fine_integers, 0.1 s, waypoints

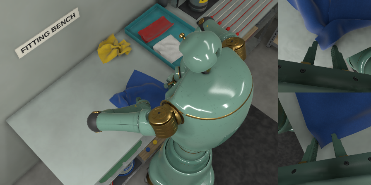R 300 -148 785, 12 5 -99, 99 0 12, 34. L 302 147 786, 12 0 -99, -74 -67 -10, 34. Base. Camera -160 648 2330, 34 -36 -87, -72 -69 1
30038,-14755,78547,21836,21804,1864,3409,30233,14683,78616,-28135,12593,-1725,3400,0,0,0

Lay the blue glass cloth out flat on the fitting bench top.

29817,-14847,78711,21826,21868,1774,3409,30025,14708,78765,-28104,12715,-1684,3400,-2,-4,-3
